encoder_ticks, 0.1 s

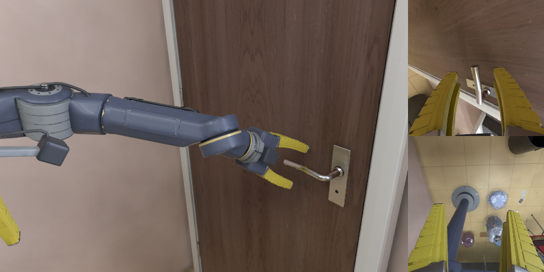R joints 93 34 -76 127 -122 125 -134, 429 -124 1134, 0 0 -100, 8 -100 0, 110. L joints 84 3 -102 35 -148 47 -31, 983 108 1022, 83 10 -54, 53 12 84, 72. Camera 571 -426 1386, 31 87 -39, 93 -36 -8
3107,2440,1178,3497,655,3472,523,110,3003,2085,883,2442,364,2584,1693,72

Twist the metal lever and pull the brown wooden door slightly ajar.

3107,2440,1179,3497,655,3472,523,110,2991,2046,878,2344,429,2534,1647,32
